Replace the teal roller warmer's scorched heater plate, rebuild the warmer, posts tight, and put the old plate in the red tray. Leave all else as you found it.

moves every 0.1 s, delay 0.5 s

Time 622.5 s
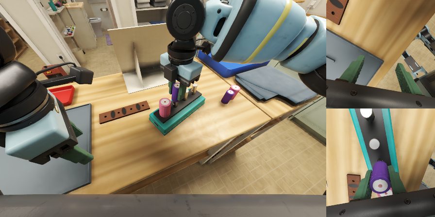C551 R512570317501600501565500424032e583528292 L453566270500600499566499424066e377515265 E500551

R500506500e500499500
R500502500
hold
hold
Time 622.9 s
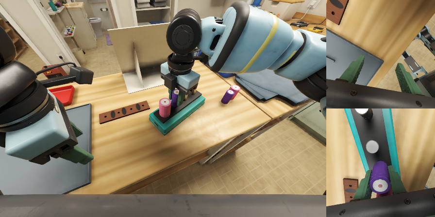C551 R512578317501600500565500424032e584532292 L453566270500600499566499424066e377515265 E500551

R500501500500500500519
hold
hold
hold
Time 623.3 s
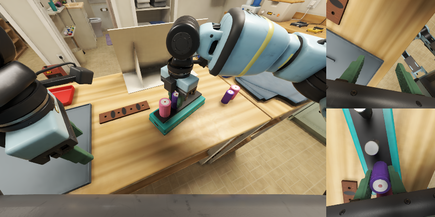C551 R512580317501600501565500424032e584532292 L453566270500600499566499424066e377515265 E500551

R500495500
R500488500
R501478501
R504469501
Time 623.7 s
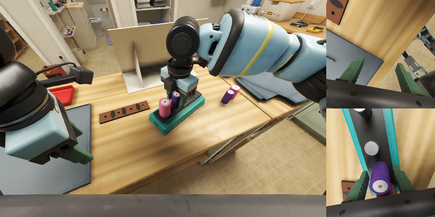C551 R512580317501600500565500424051e584532292 L453566270500600499566499424066e377515265 E500551

R515470504
R531482510
R543494515e531499489
R548500517e534502487
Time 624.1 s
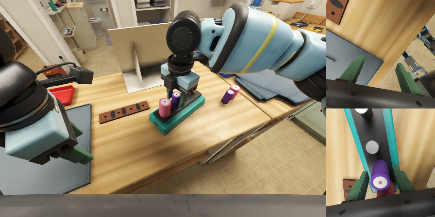C551 R512575317501600501565500424051e584530292 L453566270500600499566499424066e377515265 E500551

R550501516e533503486
R550499515
R551499515
R551500516
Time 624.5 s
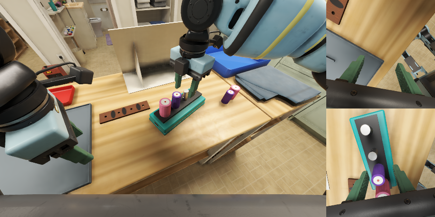C551 R521567320501600501565500424051e589527290 L453566270501600499566499424066e377515265 E500551

R551501516
R552501516e522501484
R547507514
R538517512
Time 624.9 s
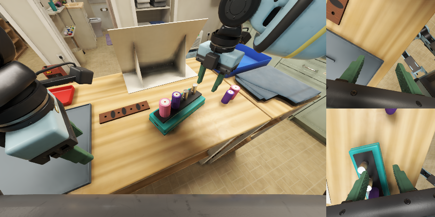C551 R543566327501600500565500424051e603528284 L453566270501600499566499424066e377515265 E500551

R525524509
R514525505
R506519502
R502509500
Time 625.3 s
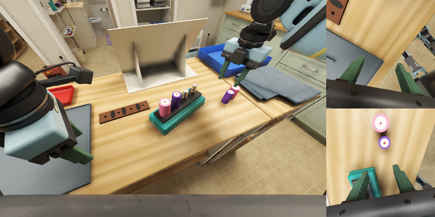C551 R565567333500600500565500424051e613530277 L453565270500600499566499424066e377515265 E500551

hold
hold
R499509499
R498518498
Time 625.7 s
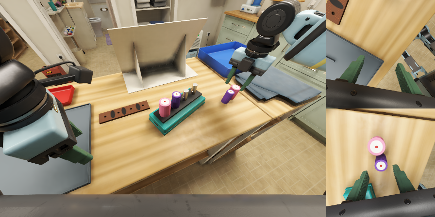C551 R575576336501600500565500424051e618534274 L453565270500600499566499424066e377515265 E500551

R499522498
R500521499
R500521500
R500520500e502505498
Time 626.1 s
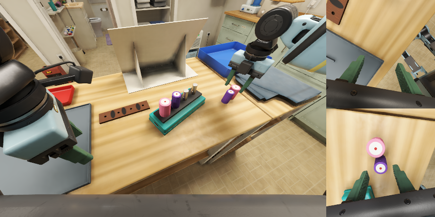C551 R575579336501600501565500424051e619536274 L453565270500600499566499424066e377515265 E500551

R500516500
R499512501
R499508500
R500503500
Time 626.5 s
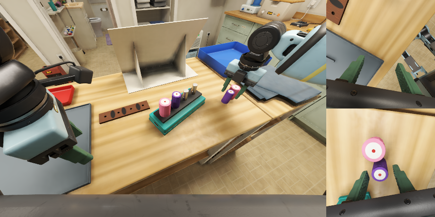C551 R574588336501600500565500424051e619540273 L453565270500600499566499424066e377515265 E500551

hold
R500500500500500500477
hold
hold
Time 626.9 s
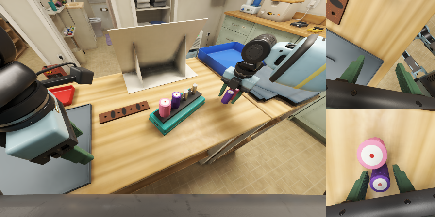C551 R574594336501600500565500424051e619542273 L453566270500600499566499424066e377515265 E500551

hold
R500498500
R500490500500500500494
R500480500
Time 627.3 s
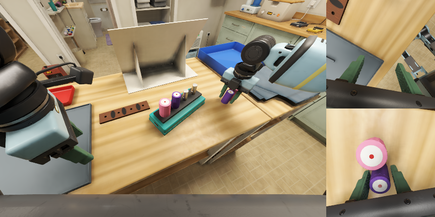C551 R574594336501600500565500424035e619542273 L453566270500600499566499424066e377515265 E500551

R498465500
R495454499
R490448498e493476505
R484450497e489475505
R476460495500500500500
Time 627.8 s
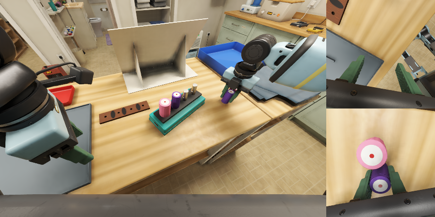C551 R574593336501600500565500424032e619542273 L453566270500600499566499424066e377515265 E500551

R467474494
R456487493
R448496491e474493516
R445501489e472494516
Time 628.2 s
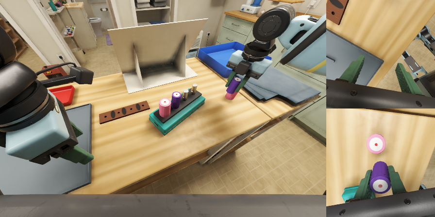C551 R572575335501600501565500424032e617535275 L453566271500600499566499424066e377515265 E500551

R444500489e469495516
R445500489e466495516
R449501490e466495514
R462500492
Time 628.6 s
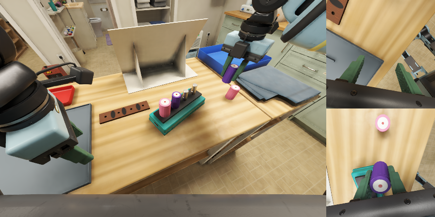C551 R555562333501600501565500424032e607527281 L453566270500600499566499424066e377515265 E500551

R475500495
R488499498
hold
hold
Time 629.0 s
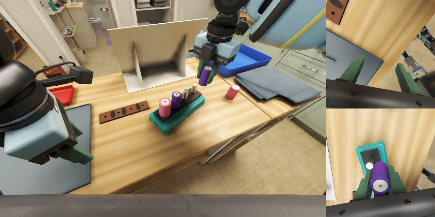C551 R532562328501600501565500424032e593525288 L453565271500600499566499424066e377515265 E500551

hold
hold
R500505499
R500510499
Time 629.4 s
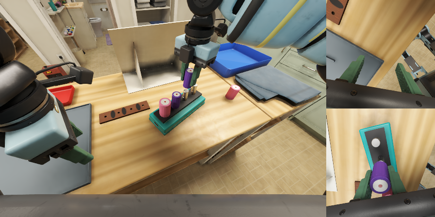C551 R522562326501600501565500424032e588525290 L453565270500600499566499424066e377515265 E500551

R500511499
R500508499
hold
R500501500
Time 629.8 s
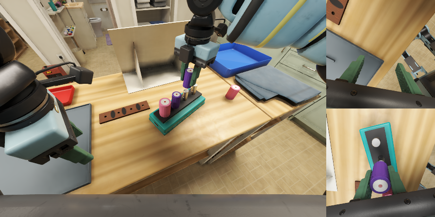C551 R522562326501600501565500424032e588525290 L453565270500600499566499424066e377515265 E500551

hold
hold
R500501500
R501503500
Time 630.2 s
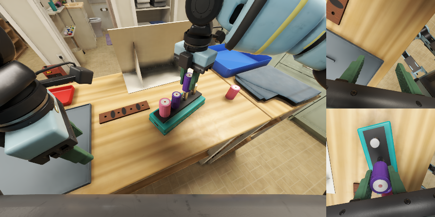C551 R522566326501600501565500424032e589527290 L453565270500600499566499424066e377515265 E500551

R501505500
R501506500
R500506500
R501505501
R501503501
hold
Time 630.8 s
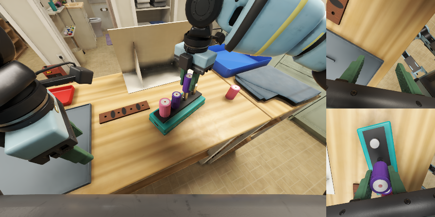C551 R523567326501600501565500424032e589527290 L453565270500600499566499424066e377515265 E500551

hold
R501501500
R501507500
R500513500
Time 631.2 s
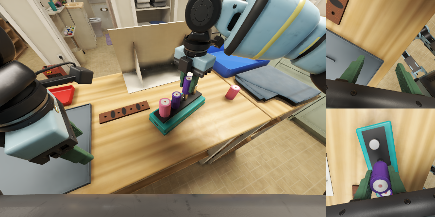C551 R523569326500600500565500424032e589529290 L453565270500600499566499424066e377515265 E500551

R500519500
R500521500
R500517500e502504500
R500510500e501502500
R500504500e501503500
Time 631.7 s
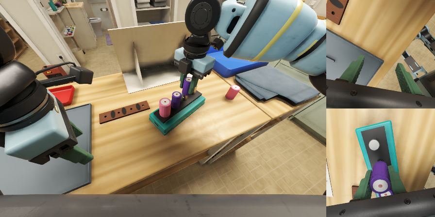C551 R523571326500600501565500424032e590529290 L453565270500600499566499424066e377515265 E500551

Re500500500
hold
hold
R500501500500500500519
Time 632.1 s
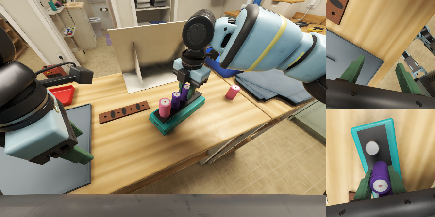C551 R523579326501600501565500424032e590533290 L453565270500600499566499424066e377515265 E500551

hold
hold
hold
R500498500
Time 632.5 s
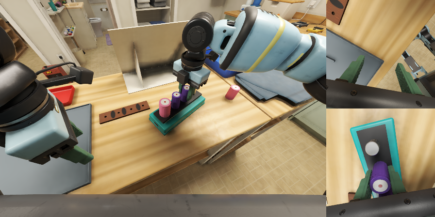C551 R523580326501600501565500424032e590533290 L453566271500600499566499424066e377515265 E500551

R500492500
R500484500
R502474500
R507468502500500500504
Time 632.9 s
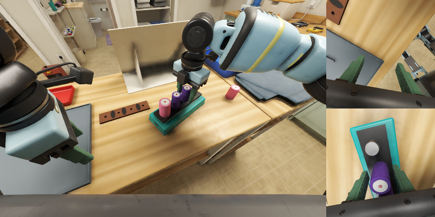C551 R523580326501600501565500424051e590533290 L453566270500600499566499424066e377515265 E500551

R521476507
R536489511
R547498514e528500488
R550500515
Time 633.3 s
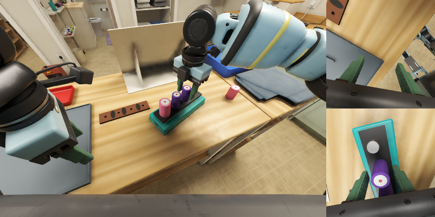C551 R523575326501600501565500424051e590532290 L453566270500600499566499424066e377515265 E500551

R550499515
R550498515500500500504
R550499514
R549500514e519499487
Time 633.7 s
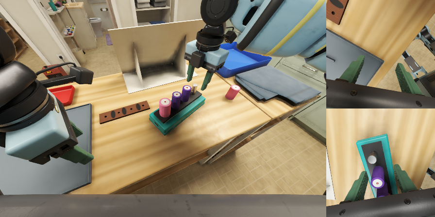C551 R534567329500600501565500424055e595528288 L453566270501600499566499424066e377515265 E500551

R548500514
R546502513
R539513512
R530524510
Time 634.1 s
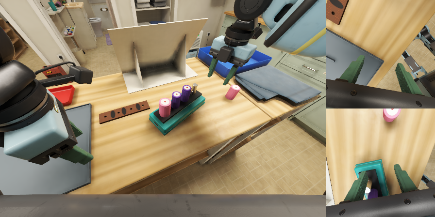C551 R555566336500600500565500424059e606529282 L453565270501600499566499424066e377515265 E500551

R518527506
R509524503
R503514501
R501505501
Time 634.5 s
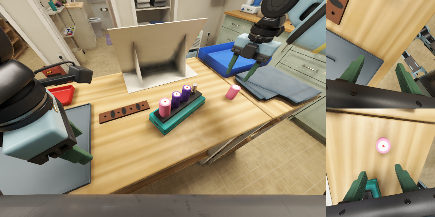C551 R576567341500600500565500424059e614530277 L453565270501600499566499424066e377515265 E500551

hold
hold
R500509500
R500517501
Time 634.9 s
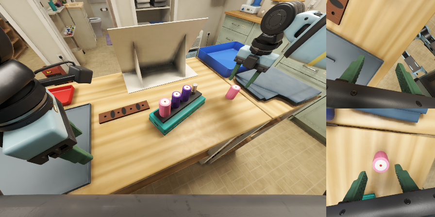C551 R583577343500600500565500424059e617535275 L453565270500600499566499424066e377515265 E500551

R501521501e501506500
R501521500e502506499
R500520499e502507499
R500520500e500508501
R499517501
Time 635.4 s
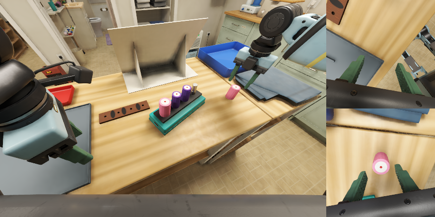C551 R583579344500600501565500424059e617536275 L453565270500600499566499424066e377515265 E500551

R500514501
R500509500
hold
hold
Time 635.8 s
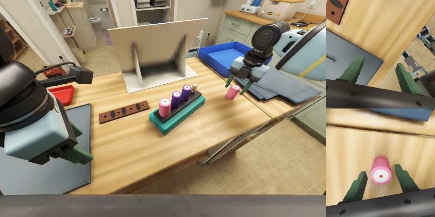C551 R583588344500600500565500424059e618540275 L453565270500600499565499424066e377515265 E500551

R500500500500500500477
hold
hold
hold
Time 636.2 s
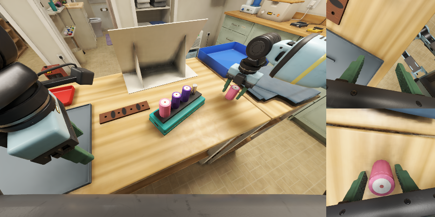C551 R583595344500600500565500424059e618543275 L453566271500600499566499424066e377515265 E500551

hold
hold
R500498500500500500494
R500490500
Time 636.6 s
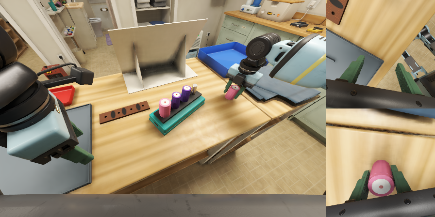C551 R583595344500600501565500424040e618543275 L453566271500600499566499424066e377515265 E500551

R499480500
R498465500
R496454499
R492448497e494476503
R487450496e490475505
R478459495e487479507
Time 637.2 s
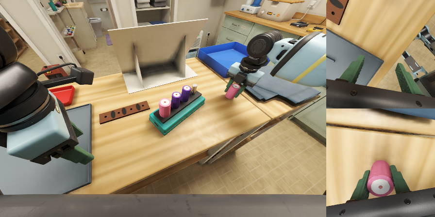C551 R583592344500600501565500424040e618542275 L453566271500600499566499424066e377515265 E500551

R468472493e485486509
R457486491e484491509
R450495490
R447501489
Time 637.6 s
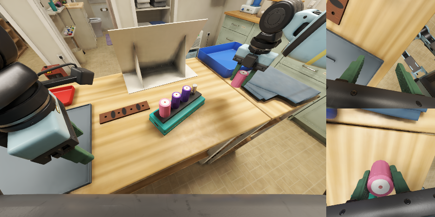C551 R580573343500600501565501424040e616535276 L453566271500600499566499424066e377515265 E500551

R446500490
R447501490
R449500491e471494513
R461500493
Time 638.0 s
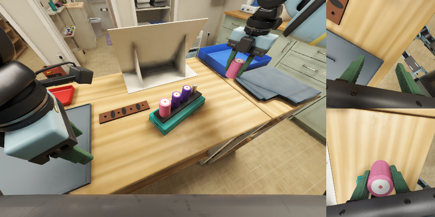C551 R562562339501600501565500424040e608527280 L453565270500600499565499424066e377515265 E500551

R475500496
R489500498
R497500500
hold
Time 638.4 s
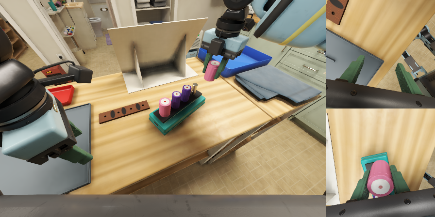C551 R540562335501600500565500424040e596526286 L453565270500600499566499424066e377515265 E500551

R500500500
R500501500
R500505500
R500510500
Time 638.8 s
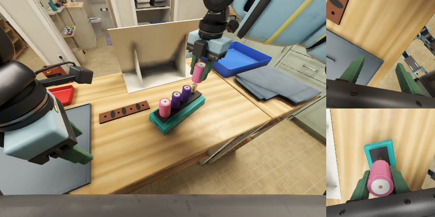C551 R533562334500600501565500424040e592525288 L453565270500600499566499424066e377515265 E500551

R500511500
R500508501
R500504501
hold
hold
